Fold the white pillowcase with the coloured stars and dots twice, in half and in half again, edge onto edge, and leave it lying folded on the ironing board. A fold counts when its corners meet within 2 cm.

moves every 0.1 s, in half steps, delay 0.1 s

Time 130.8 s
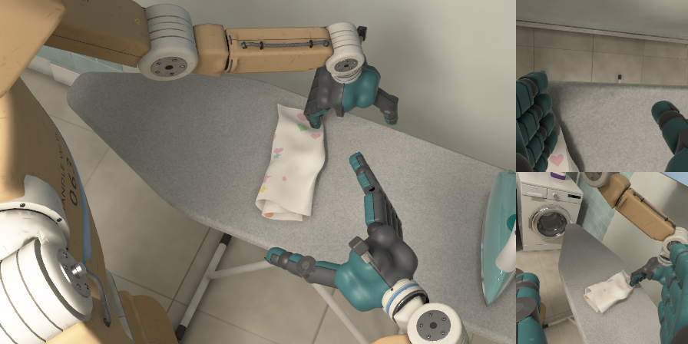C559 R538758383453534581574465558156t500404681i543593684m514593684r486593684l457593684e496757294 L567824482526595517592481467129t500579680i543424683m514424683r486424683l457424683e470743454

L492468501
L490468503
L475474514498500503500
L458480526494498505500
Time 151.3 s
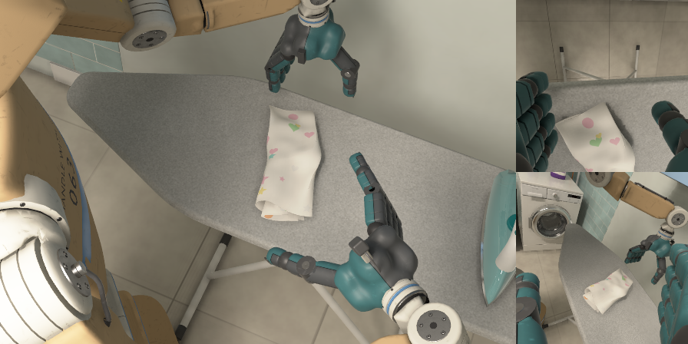C559 R538758383453534581574465558156t500404681i543593684m514593684r486593684l457593684e496757294 L545820497512599495592487462126t500578680i543426684m514426684r486426684l457426684e459746471

L484498485500492503500t500495500i500504500m500504500r500504500l500504500
L481500486500492503500t500496500i500504500m500504500r500504500l500504500
L482500487500494503500t500497499i500504499m500504499r500504499l500504499
L482500487502494504500i500504500m500504500r500504500l500504500
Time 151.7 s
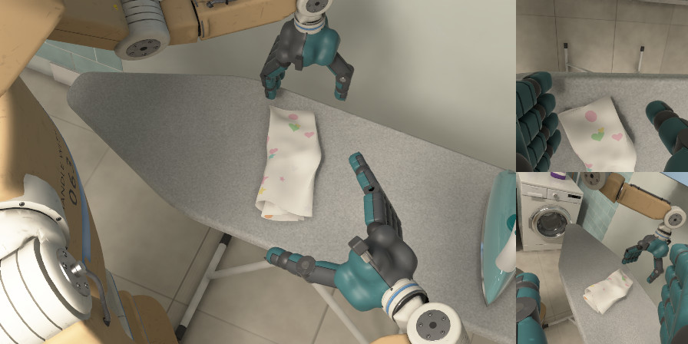C559 R538758383453534581574465558156t500404681i543593684m514593684r486593684l457593684e496757294 L542821494510599496594490468115t500571681i543430684m514430684r486430684l457430684e456749469

L482500487501492506500t500496500i500505500m500505500r500505500l500505500
L484500485499492504500t500496500i500505500m500505500r500505500l500505500
L484498488500494503500t500495500i500505500m500505500r500505500l500505500
L482500487502494504500i500505500m500505500r500505500l500505500
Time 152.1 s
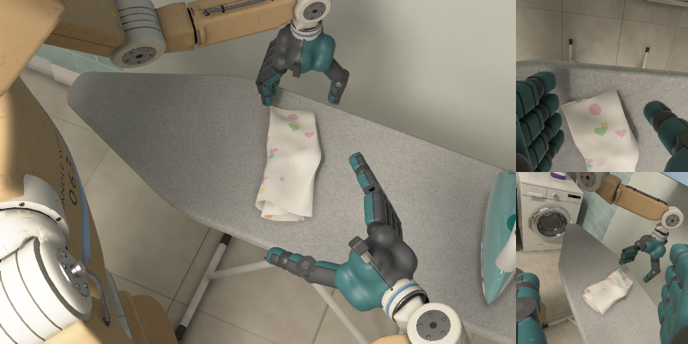C559 R538758383453534581574465558156t500404681i543593684m514593684r486593684l457593684e496757294 L539821491507600497596493473106t500567681i543436684m514436684r486436684l457436684e455752467

L482500487502492504500t500495500i500505500m500505500r500505500l500505500
L484500485501492506500t500495500i500505500m500505500r500505500l500505500
L482500487499492504500t500495500i500505500m500505500r500505500l500505500
L482500487500492503500t500495500i500505500m500505500r500505500l500505500
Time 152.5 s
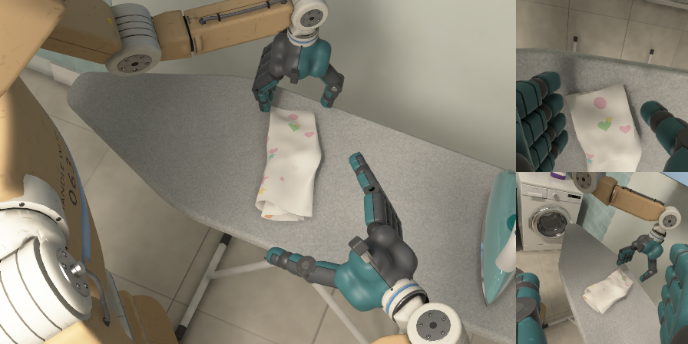C559 R538758383453534581574465558156t500404681i543593684m514593684r486593684l457593684e496757294 L536822488503600498598496478096t500563680i543441684m514441684r486441684l457441684e454754464

L482500487502492504500t500495500i500505500m500505500r500505500l500505500
L482500487502494504500t500495500i500505500m500505500r500505500l500505500
L482500487499494504500t500495500i500505500m500505500r500505500l500505500
L484500488499492504500t500495500i500505500m500505500r500505500l500505500
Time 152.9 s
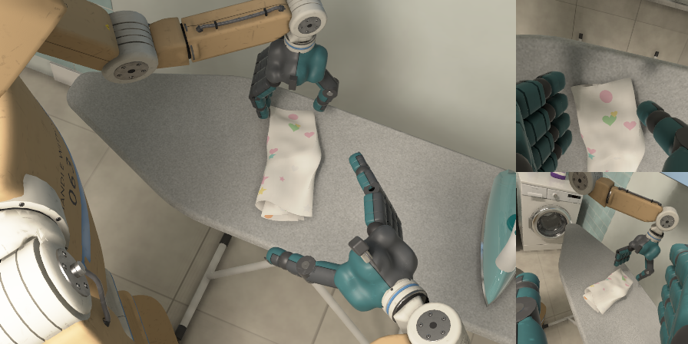C559 R538758383453534581574465558156t500404681i543593684m514593684r486593684l457593684e496757294 L533822485501600499599499484085t500558680i543447684m514447684r486447684l457447684e452756462

L484500488502492504500t500495500i500505500m500505500r500505500l500505500
L482502487502492504500t500495500i500505500m500505500r500505500l500505500
L484506488500494503500t500495500i500505500m500505500r500505500l500505500
L489514492500496503500t500495500
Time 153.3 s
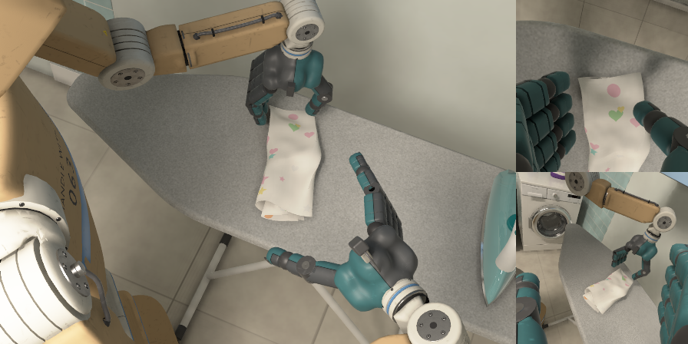C559 R538758383453534581574465558156t500404681i543593684m514593684r486593684l457593684e496757294 L530823483498600500599502490075t500553680i543452684m514452684r486452684l457452684e451758460

L492524497t500497500i500501500m500501500r500501500l500501500
L497528500t500492499i500503499m500503499r500503499l500503499
L497526500t500498500i500501500m500501500r500501500l500501500
L497520500t500496500i500502500m500502500r500502500l500502500
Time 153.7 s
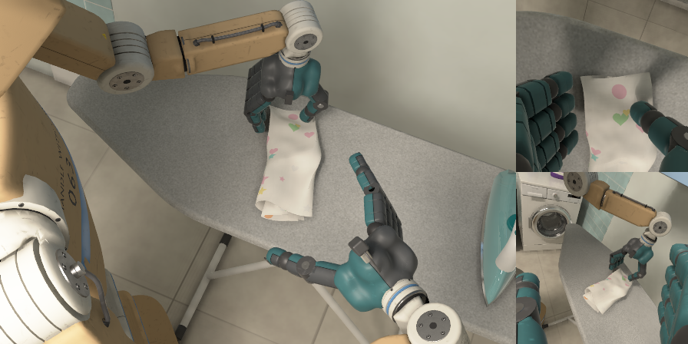C559 R538758383453534581574465557156t500404681i543593684m514593684r486593684l457593684e496757294 L529829482497600500600503491067t500548680i543456683m514456683r486456683l457456683e451758459

L497514500t500501500i500499500m500499500r500499500l500499500
L494512501
L496510499t500501500i500499500m500499500r500499500l500499500
L494508501
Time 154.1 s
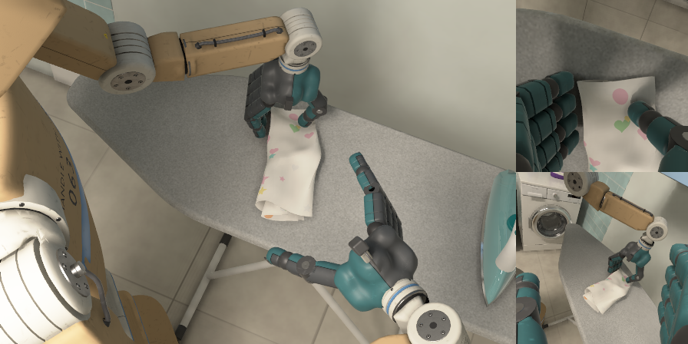C559 R538758383453534581574465557156t500404681i543593684m514593684r486593684l457593684e496757294 L530833482497600500600503491067t500547680i543455683m514455683r486455683l457455683e452758458

L494506501
hold
Lt500502501
Lt500499500i500502500m500502500r500502500l500502500
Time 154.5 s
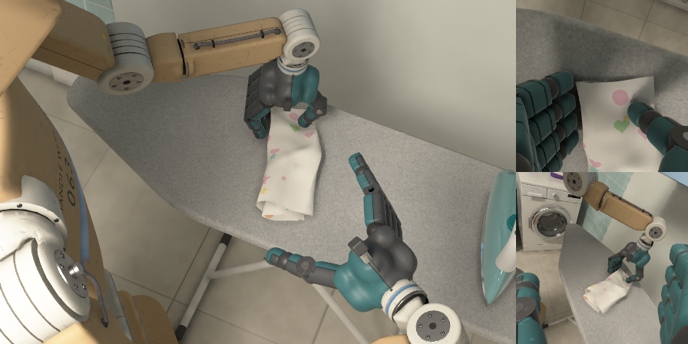C559 R538758382453534581574465557156t500404681i543593684m514593684r486593684l457593684e496757294 L530833482498600500600502491066t500547680i543455683m514455683r486455683l457455683e451758459

L492504501t500497500i500501500m500501500r500501500l500501500
L489504502t500498500i500502500m500502500r500502500l500502500
L487504500t500497500i500501500m500501500r500501500l500501500
L484504501t500490499i500504500m500504500r500504500l500504500
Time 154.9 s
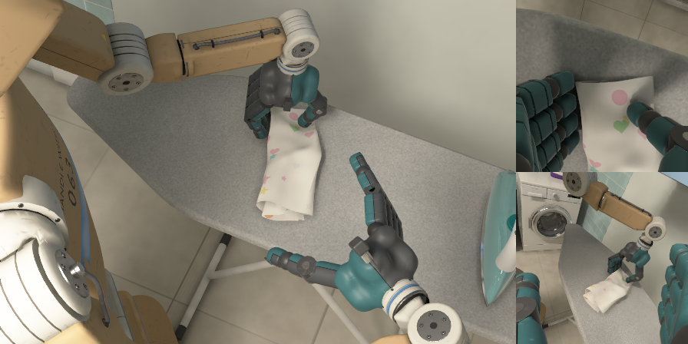C559 R538758383453534581574465557156t500404681i543593684m514593684r486593684l457593684e496757294 L530833482499600500600501491064t500546680i543457683m514457683r486457683l457457683e451758458

L483504502t500500501i500504500m500504500r500504500l500504500
L483504502i500505500m500505500r500505500l500505500
Lt500493500i500502500m500502500r500502500l500502500
Lt500482497i500505499m500505499r500505499l500505499
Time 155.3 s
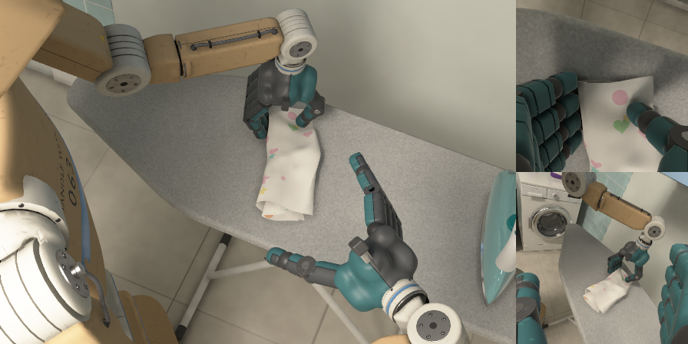C559 R537758382453534581574465557156t500404681i543593684m514593684r486593684l457593684e496757294 L529833482499600500600501491059t500546680i543461683m514461683r486461683l457461683e450759458

Lt500473493i500509498m500509498r500509498l500509498
Lt500477494
Lt500486497i500507499m500507499r500507499l500507499
Lt500496500i500504500m500504500r500504500l500504500
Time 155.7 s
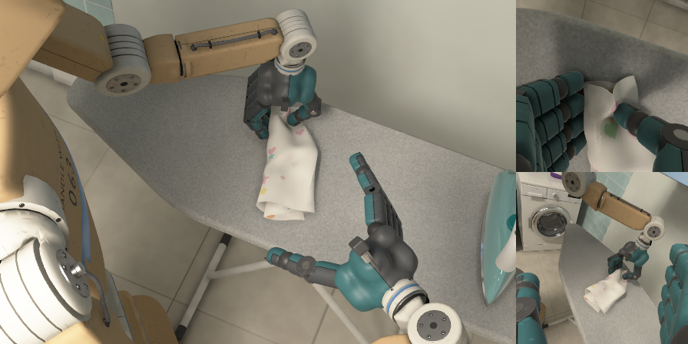C559 R538758383453534581574465558156t500404681i543593684m514593684r486593684l457593684e496757294 L528834482498600500600502491032t500526676i543468682m514468682r486468682l457468682e450759458

Lt500501502i500502501m500502501r500502501l500502501
Lt500503503
Lt500503503
Lt500504503
hold
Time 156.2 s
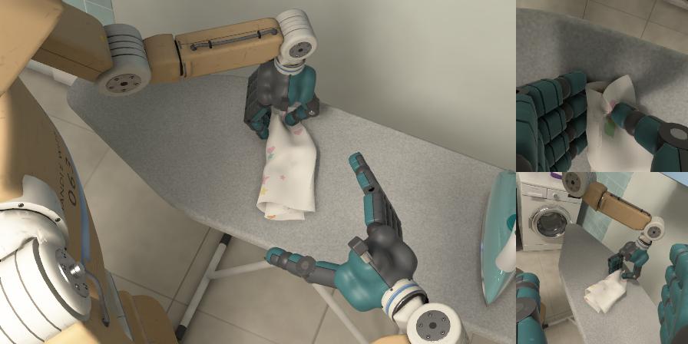C559 R537758382453534581574465557156t500404681i543593684m514593684r486593684l457593684e496757294 L528833482498600500600503491029t500525677i543471683m514471683r486471683l457471683e450759458

hold
Lt500506502i500499501m500499501r500499501l500499501
Lt500511502i500494501m500494501r500494501l500494501
Lt500516502i500490501m500490501r500490501l500490501
L496504499t500517502i500491500m500491500r500491500l500491500
Lt500517502
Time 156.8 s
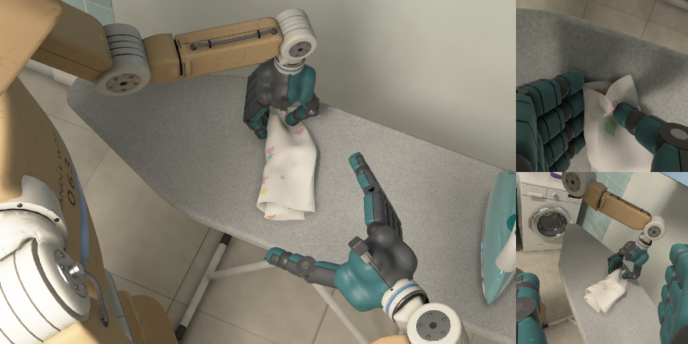C559 R538758382453534581574465558156t500404681i543593684m514593684r486593684l457593684e496757294 L528833482497600500600503491037t500529679i543466684m514466684r486466684l457466684e450759459

Lt500517502
Lt500516502
hold
Lt500515501i500497500m500497500r500497500l500497500
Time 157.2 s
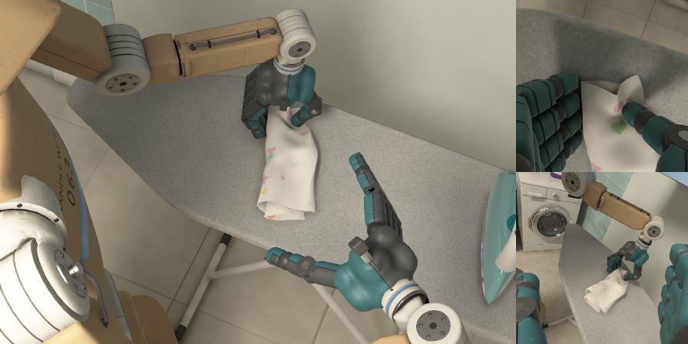C559 R538758382453534581574465557156t500404681i543593684m514593684r486593684l457593684e496757294 L528833482498600500600502491055t500542680i543460683m514460683r486460683l457460683e450759459

L496504499t500514501
Li500498500m500498500r500498500l500498500
Lt500512500i500498500m500498500r500498500l500498500
L497504500i500498500m500498500r500498500l500498500
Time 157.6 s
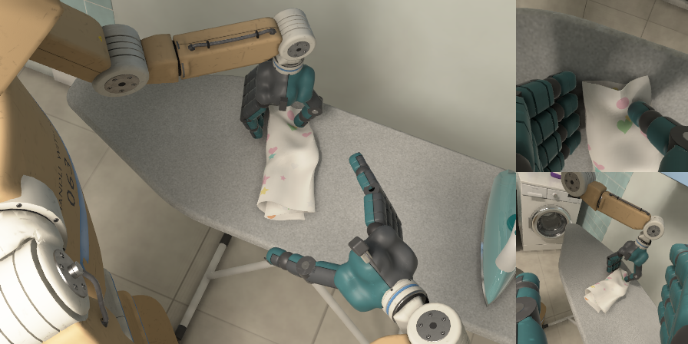C559 R538758382453534581574465557156t500404681i543593684m514593684r486593684l457593684e496757294 L527833482498600500600502491064t500548680i543458683m514458683r486458683l457458683e449759458

Li500498500m500498500r500498500l500498500
Lt500507501
Lt500505501
Lt500503501
Lt500502501
Lt500501501
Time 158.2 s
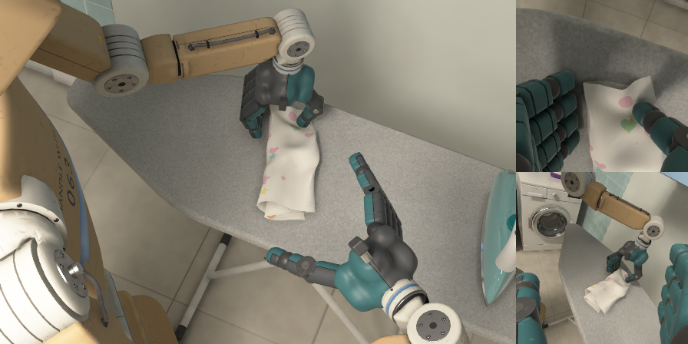C559 R538758382453534581574465557156t500404681i543593684m514593684r486593684l457593684e496757294 L528833482498600500600502491070t500552680i543456683m514456683r486456683l457456683e449759459

Lt500500501
Lt500499501
Lt500499501
Lt500498501
L493496500
L493488500t500497500
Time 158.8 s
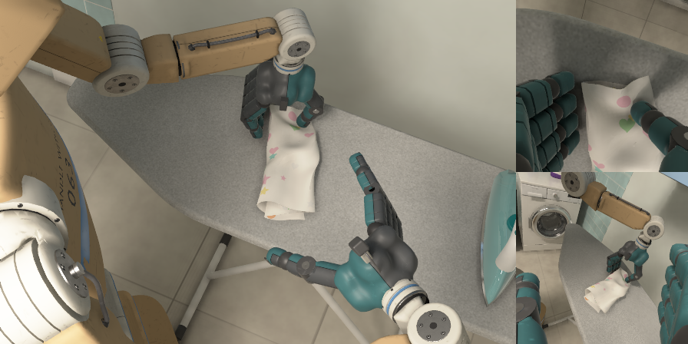C559 R538758382453534581574465557156t500404681i543593684m514593684r486593684l457593684e496757294 L528833482499600500600501491069t500551681i543456683m514456683r486456683l457456683e449759459

L494478501
L496472499
L497470500
L497472500t500500499i500498500m500498500r500498500l500498500
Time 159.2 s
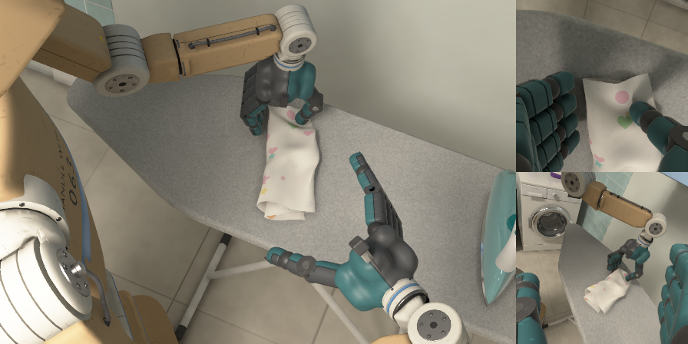C559 R538758383453534581574465558156t500404681i543593684m514593684r486593684l457593684e496757294 L527829482497600500600503491067t500549681i543456683m514456683r486456683l457456683e449760459

L510472510500506497500t500506499i500492500m500492500r500492500l500492500
L524474521498516496500t500511499i500488500m500488500r500488500l500488500
L538476533498524493500t500510500
L544478538496528492500
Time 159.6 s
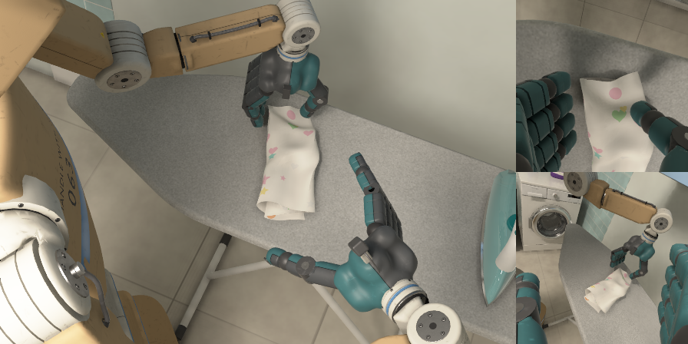C559 R538758382453534581574465557156t500404681i543593684m514593684r486593684l457593684e496757294 L531824485499600500599501483080t500554680i543448683m514448683r486448683l457448683e453756462

L549478541497530490500i500497500m500497500r500497500l500497500
L549476541498530489500
L531482528499522492500
L510488513
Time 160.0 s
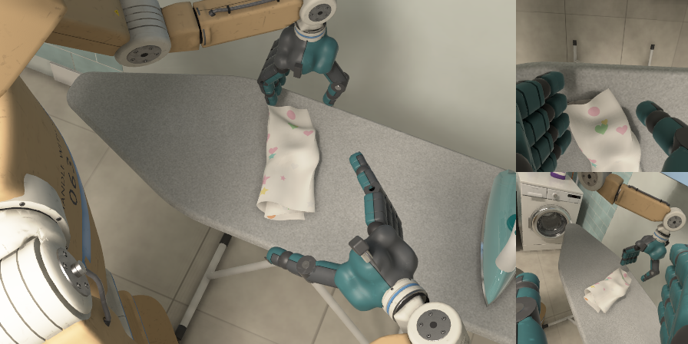C559 R538758383453534581574465557156t500404681i543593684m514593684r486593684l457593684e496757294 L542820494505600497592494462089t500558680i543444683m514444683r486444683l457444683e460746469

L497494500
hold
Lt500501500i500499500m500499500r500499500l500499500
L487498470496506505500t500507500i500494500m500494500r500494500l500494500
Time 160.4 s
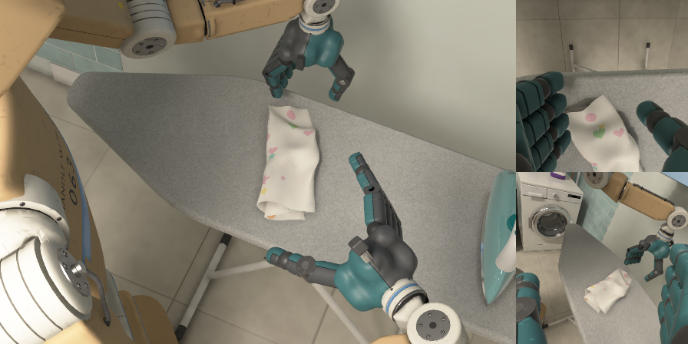C559 R537758383453534581574465557156t500404681i543593684m514593684r486593684l457593684e496757294 L543820494506600497591493460089t500559681i543444683m514444683r486444683l457444683e460746469

L476496432493512512500t500513500i500488500m500488500r500488500l500488500
L468494406491518518500t500517500i500484500m500484500r500484500l500484500
L467492401490520520500t500515500i500486500m500486500r500486500l500486500
L465494399489520522500
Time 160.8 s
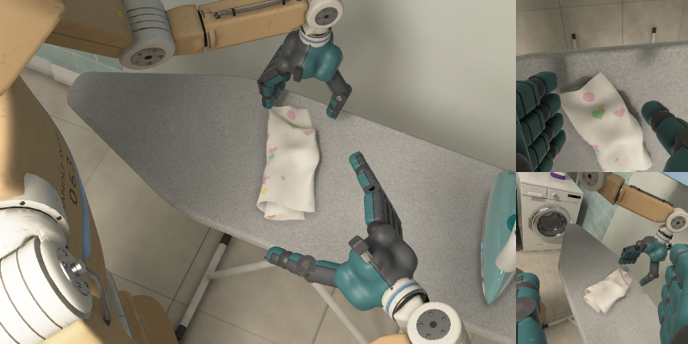C559 R538758383453534581574465558156t500404681i543593684m514593684r486593684l457593684e496757294 L539819482498600493588498453109t500568681i543433684m514433684r486433684l457433684e460749463

L466496402490518523500
L466498405490518520500
L466500405490520520500
L470514423491514516500
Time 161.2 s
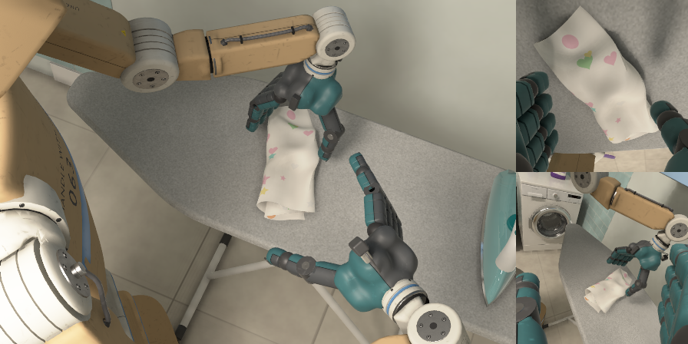C559 R538758382453534581574465558156t500404681i543593684m514593684r486593684l457593684e496757294 L533819461482598487581507441126t500577681i543425684m514425684r486425684l457425684e463750453

L479528447
L484536471
L489534482500500500500
L493526492
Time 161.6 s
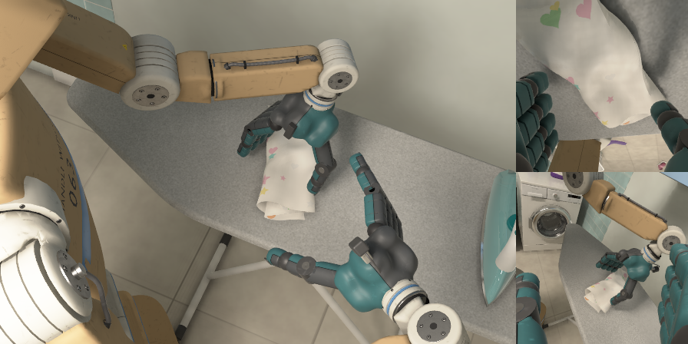C559 R538758382453534581574465557156t500404681i543593684m514593684r486593684l457593684e496757294 L529825448475596485576510436127t500577681i543425684m514425684r486425684l457425684e464751446

L495518496
L496514499
L494514501
L496510499
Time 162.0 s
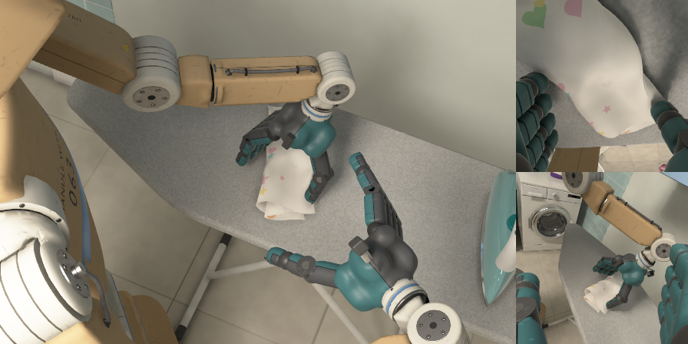C559 R538758383453534581574465557156t500404681i543593684m514593684r486593684l457593684e496757294 L529831447474595485576511436127t500577681i543425684m514425684r486425684l457425684e465750445

L494504495
L490502490
L488500486t500502499
L486500485
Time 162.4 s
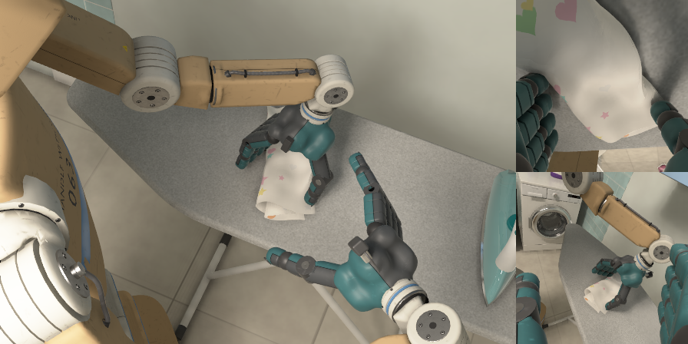C559 R538758383453534581574465557156t500404681i543593684m514593684r486593684l457593684e496757294 L529832446475596485576510436126t500577681i543425684m514425684r486425684l457425684e463752444

L486500485
L488500489
hold
hold
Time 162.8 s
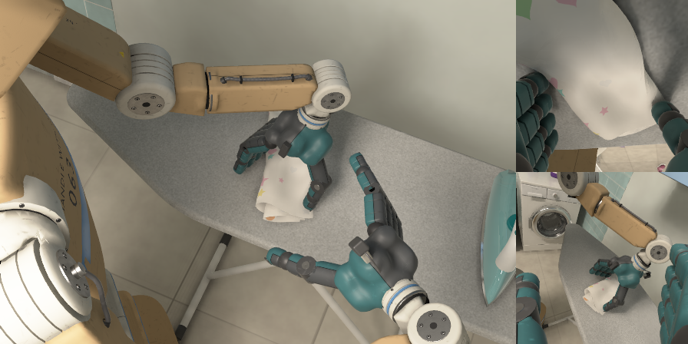C559 R538758382453534581574465557156t500404681i543593684m514593684r486593684l457593684e496757294 L528832444476596485577509436128t500578680i543425684m514425684r486425684l457425684e462753443

L493488500
L493478500
L497472500
L498468503
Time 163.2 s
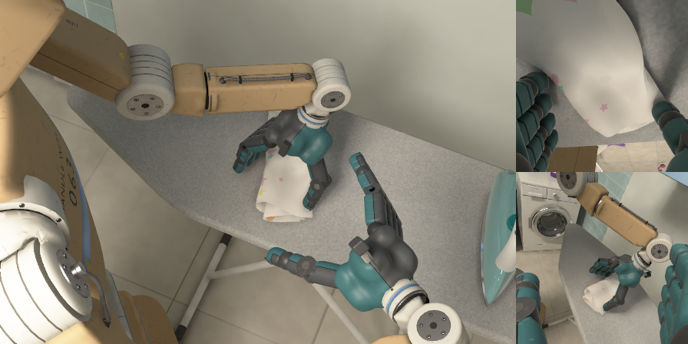C559 R538758383453534581574465557156t500404681i543593684m514593684r486593684l457593684e496757294 L527830443475596485576510436128t500579680i543425684m514425684r486425684l457425684e462753442

L499458512t500500501
L500448520
L503438530501498498500
L503436540502496497500
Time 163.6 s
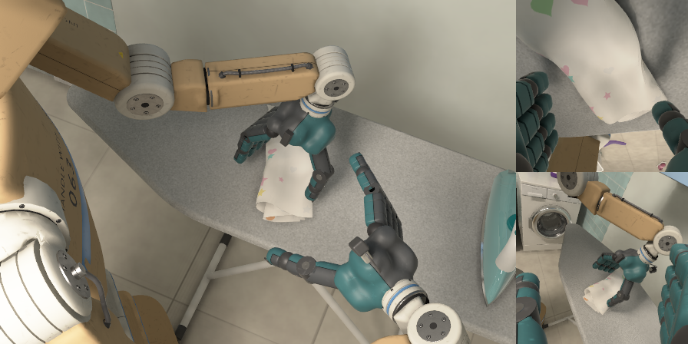C559 R538758382453534581574465557156t500404681i543593684m514593684r486593684l457593684e496757294 L528820446475596485576510436128t500579680i543425684m514425684r486425684l457425684e462753445

L508442556506488489500
L514448575510480483500
L513452582513478480500
L516452582514478478500
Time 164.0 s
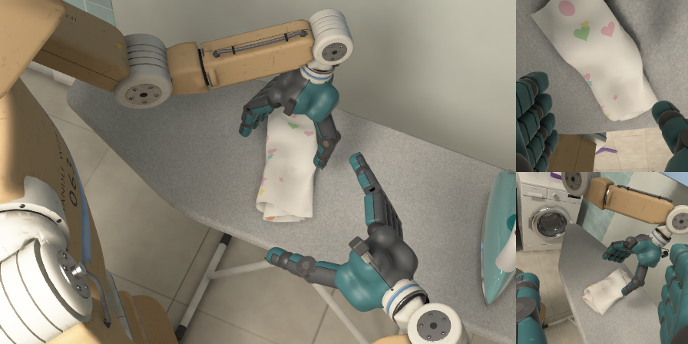C559 R538758382453534581574465557156t500404681i543593684m514593684r486593684l457593684e496757294 L531810457484598488582507444128t500579681i543425684m514425684r486425684l457425684e460754450

L518454583514476478500
L517458578513478480500
L509472549508486486500
L501488516
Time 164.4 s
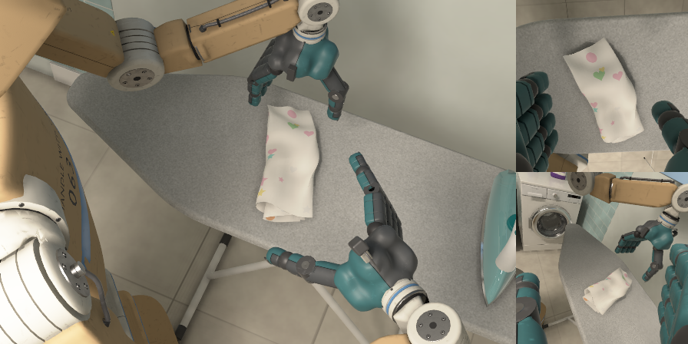C559 R538758383453534581574465557156t500404681i543593684m514593684r486593684l457593684e496757294 L535801475501600497591498459128t500579681i543425684m514425684r486425684l457425684e456754459

hold
hold
hold
hold
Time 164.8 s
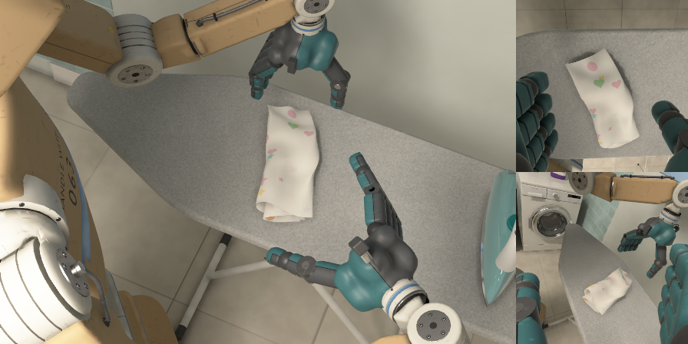C559 R538758382453534581574465557156t500404681i543593684m514593684r486593684l457593684e496757294 L536799477503600498592496461128t500579681i543425684m514425684r486425684l457425684e455755460

hold
hold
hold
hold
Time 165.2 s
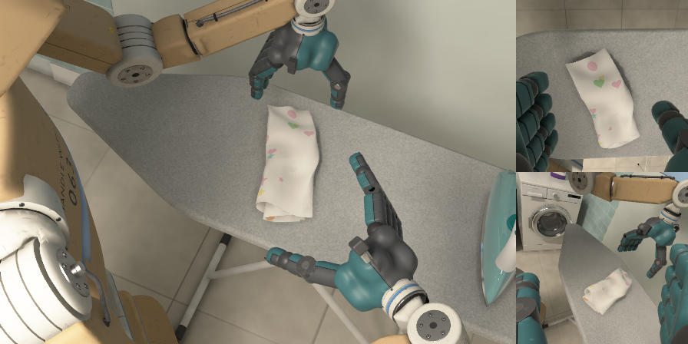C559 R538758383453534581574465558156t500404681i543593684m514593684r486593684l457593684e496757294 L535800477503600498592497461128t500579681i543425684m514425684r486425684l457425684e455755460

hold
hold
hold
hold
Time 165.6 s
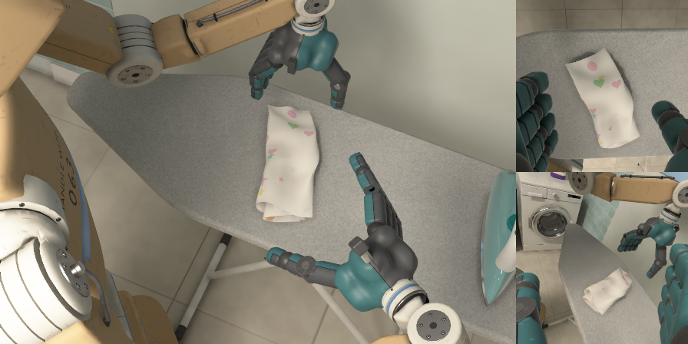C559 R538758383453534581574465557156t500404681i543593684m514593684r486593684l457593684e496757294 L536800477503600498592497461128t500579681i543425684m514425684r486425684l457425684e455755460

done
